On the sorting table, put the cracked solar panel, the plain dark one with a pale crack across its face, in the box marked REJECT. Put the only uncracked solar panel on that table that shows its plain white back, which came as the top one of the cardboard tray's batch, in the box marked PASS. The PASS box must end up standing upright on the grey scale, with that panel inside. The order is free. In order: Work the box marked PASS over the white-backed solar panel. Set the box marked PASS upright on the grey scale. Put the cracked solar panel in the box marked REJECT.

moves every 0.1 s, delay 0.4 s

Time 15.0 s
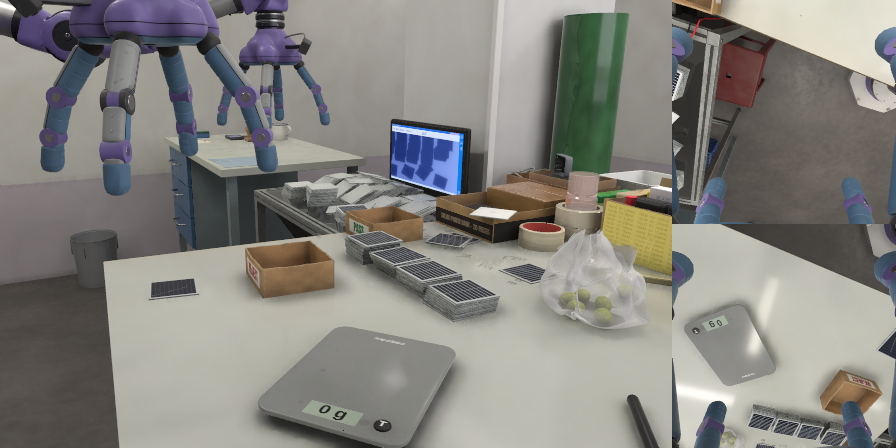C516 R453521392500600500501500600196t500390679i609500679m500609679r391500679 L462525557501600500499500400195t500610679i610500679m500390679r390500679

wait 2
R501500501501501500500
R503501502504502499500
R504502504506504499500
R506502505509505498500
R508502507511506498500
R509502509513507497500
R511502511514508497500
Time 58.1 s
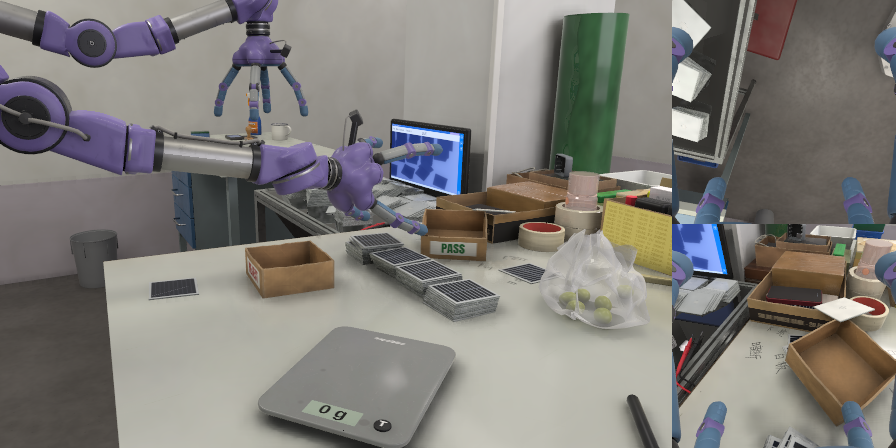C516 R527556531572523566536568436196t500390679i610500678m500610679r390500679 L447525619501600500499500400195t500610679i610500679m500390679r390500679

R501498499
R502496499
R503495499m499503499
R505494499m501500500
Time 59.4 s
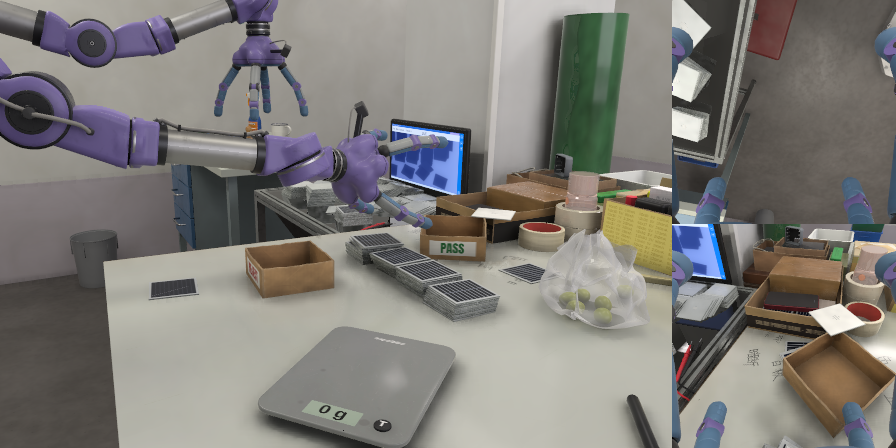C516 R529553531572523565535569437196t500390679i610500678m500610679r390500679 L447525619501600500499500400195t500610679i610500679m500390679r390500679

R490501498
R482502496
R482507495
R489510497
R496512500
R500511502
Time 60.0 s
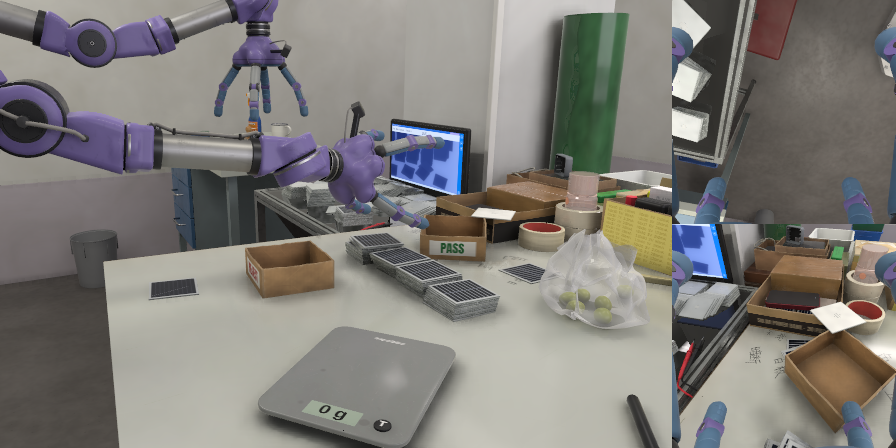C516 R526553530572524565535569436196t500390679i610500678m500610679r390500679 L447525619501600500499500400195t500610679i610500679m500390679r390500679

R504506502
R505501503
R506498503
R506499503
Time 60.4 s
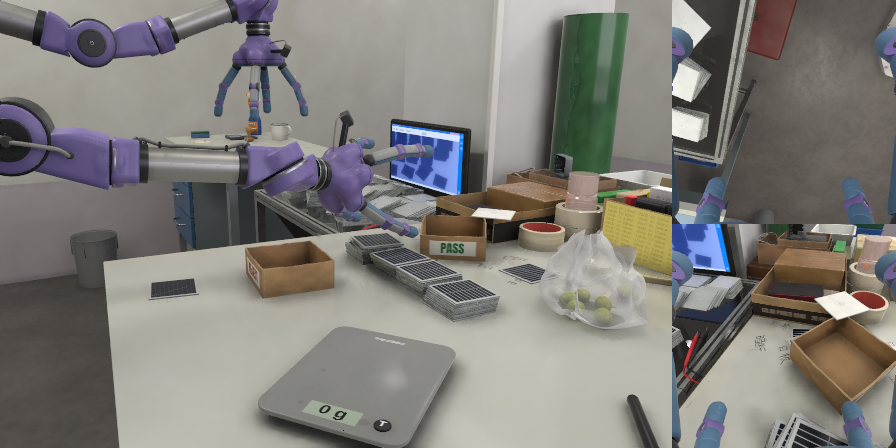C516 R522557529572523565535569437196t500390679i610500678m500610679r390500679 L447525619501600500499500400195t500610679i610500679m500390679r390500679

R507498502
R506498502
R504500502
hold
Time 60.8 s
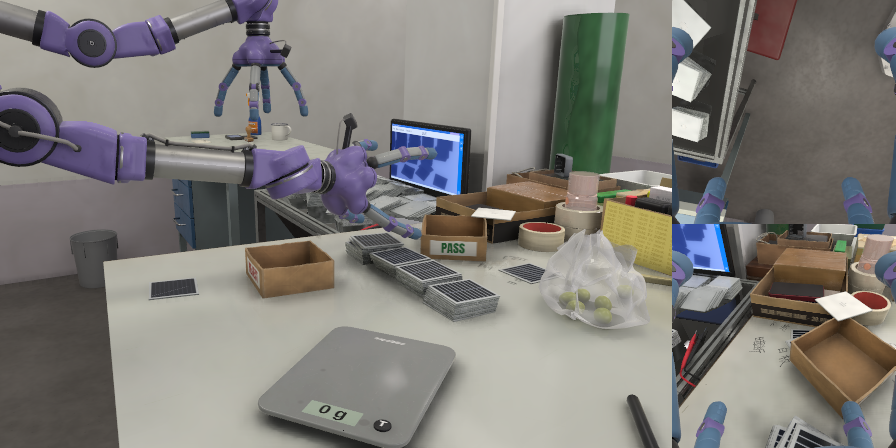C516 R524558531572523566535569437196t500390679i610500678m500610679r390500679 L447525619501600500499500400195t500610679i610500679m500390679r390500679

hold
hold
R500500500
R501498501
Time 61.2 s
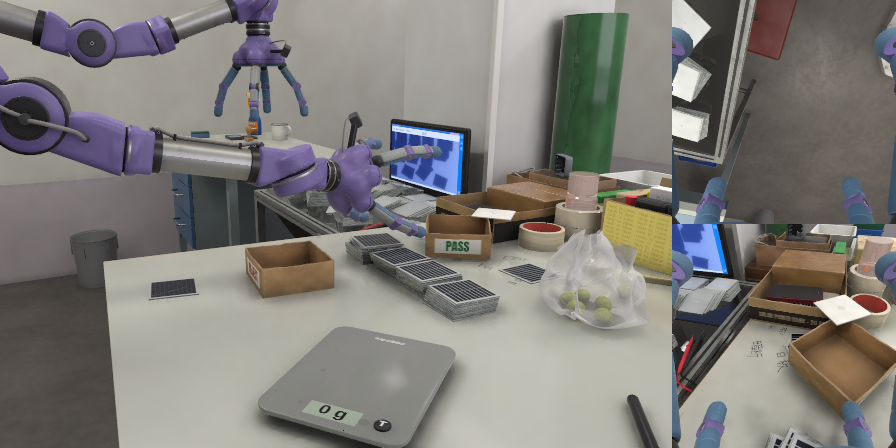C516 R526557532572523565535569437196t500390679i610500678m500610679r390500679 L447525619501600500499501400195t500610679i610500679m500390679r390500679

R500496500
R499494500
R501492500
R504491502
R508494504
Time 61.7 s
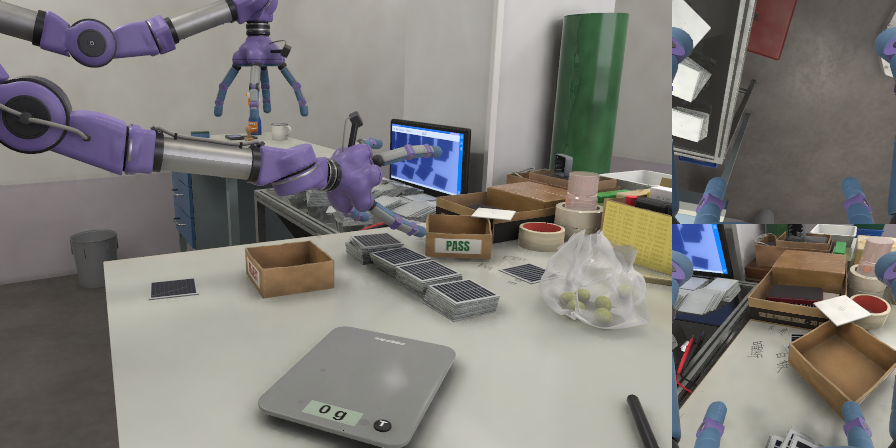C516 R526557532572523565535569437196t500390679i610500678m500610679r390500679 L447525619501600500499500400195t500610679i610500679m500390679r390500679

R511499506
R509502505
R504505502
R501505500
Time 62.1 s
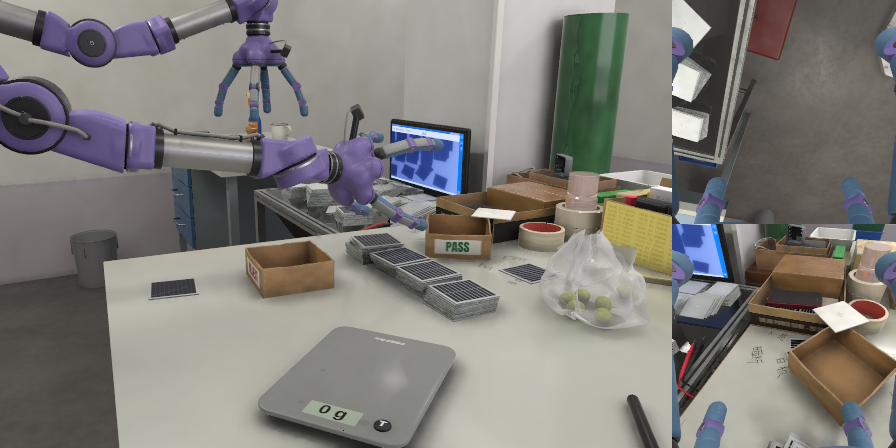C516 R527554532572523565535569437196t500390679i610500678m500610679r390500679 L447525619501600500499500400195t500610679i610500679m500390679r390500679

hold
hold
R500501500500500500500
hold
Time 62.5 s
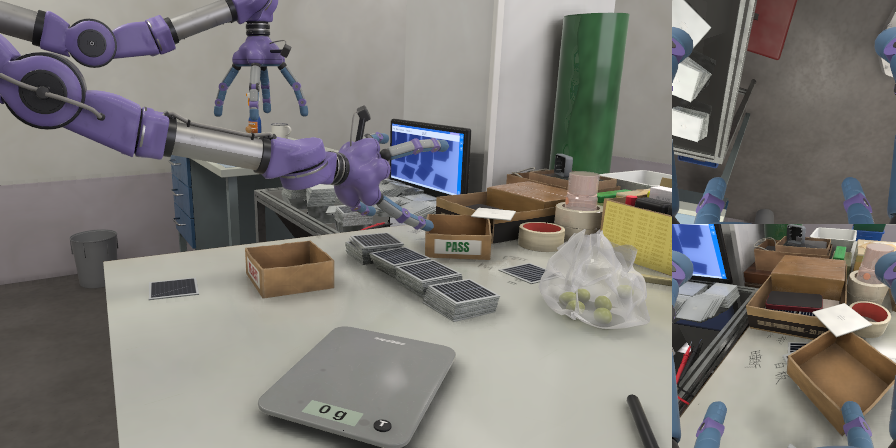C516 R530555534572523566535569437196t500390679i610500678m500610679r390500679 L447525619501600501499501400195t500610679i610500679m500390679r390500679

R500500500
hold
hold
hold
